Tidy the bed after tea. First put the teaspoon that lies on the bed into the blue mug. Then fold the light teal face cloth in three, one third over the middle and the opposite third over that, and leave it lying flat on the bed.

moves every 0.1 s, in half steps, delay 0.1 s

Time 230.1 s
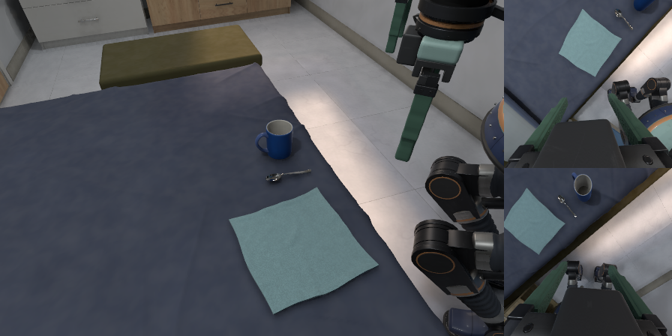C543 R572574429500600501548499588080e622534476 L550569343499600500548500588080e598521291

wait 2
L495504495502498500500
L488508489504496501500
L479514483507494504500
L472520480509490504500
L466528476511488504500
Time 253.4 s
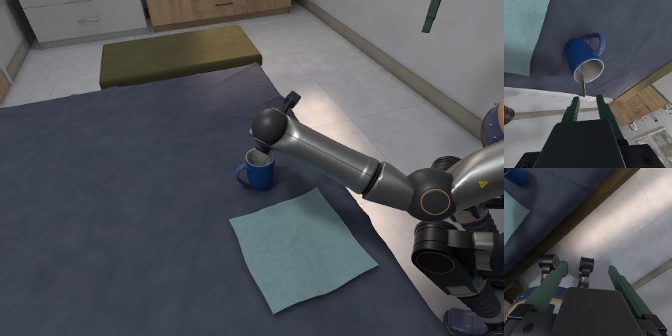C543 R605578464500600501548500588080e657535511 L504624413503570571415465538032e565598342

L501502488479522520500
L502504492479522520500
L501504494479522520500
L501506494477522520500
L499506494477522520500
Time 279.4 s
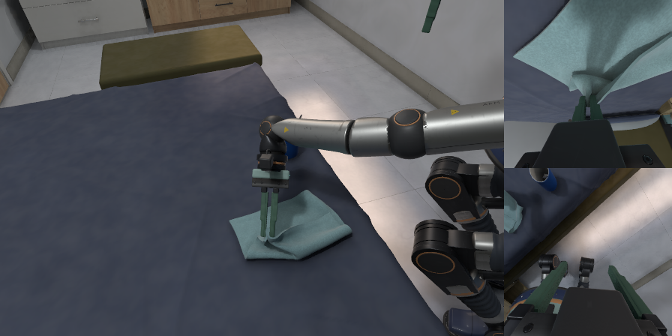C543 R605578464499600501548500588080e657535511 L500651360492571430599501489007e563587367

L522484466
L522488466
L518492473
L512494480
L506498489
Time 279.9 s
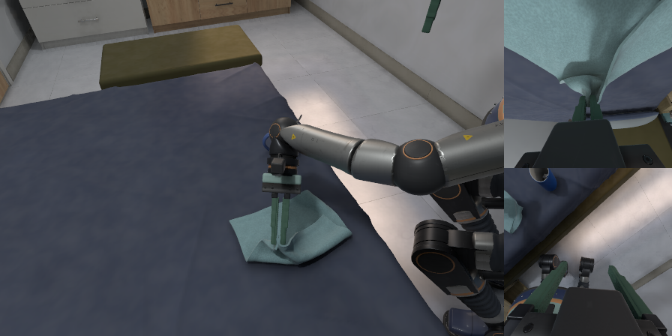C543 R605578464499600501548500588080e657535511 L506647352492571430599501489007e560587346

hold
hold
L500500500500500498500
hold
L500500500500496502500
L500500500500492508500
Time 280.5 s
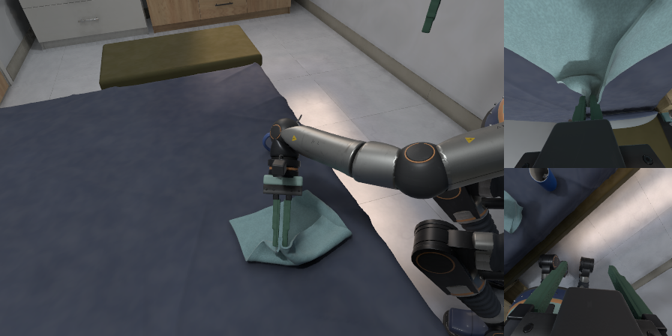C543 R605578464499600501548500588080e657535511 L506647351492571430599500489007e560587344

L500500498503486515500
L503502497504478521500
L503502497503474525500
L501500496502474527500
L501500496502474527500
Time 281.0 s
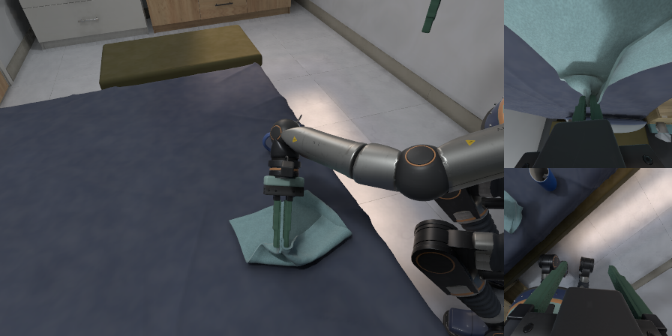C543 R605578464499600501548500588080e657535511 L507647350493571430599515505007e560588344

L503500495503474525500
L503502497503474525500
L501502496503474525500
L502500498504474528500
L503500497504476528500
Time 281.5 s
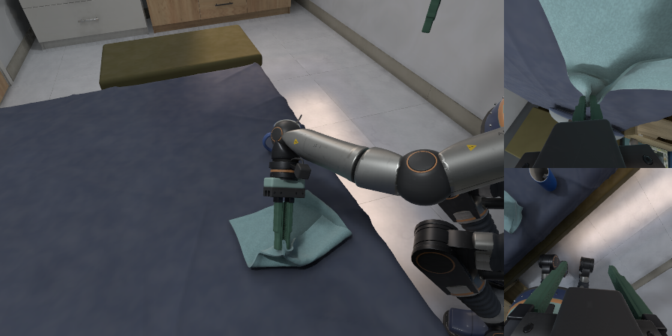C543 R605578464499600501548500588080e657535511 L507647349493571430589536527007e561590343

L501500494503476525500
L501502496503474525500
L503500497503474525500
L503500497503474525500
L503502497503474525500
